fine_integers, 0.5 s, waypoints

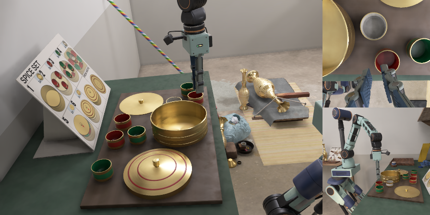R 402 -286 97, 0 0 -100, 15 -99 0, 21. Camera 529 645 567, 0 -87 -50, -99 7 -12
40212,-28602,9696,31317,2286,48,2065

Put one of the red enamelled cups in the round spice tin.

40657,-28628,5409,31331,2299,7,0
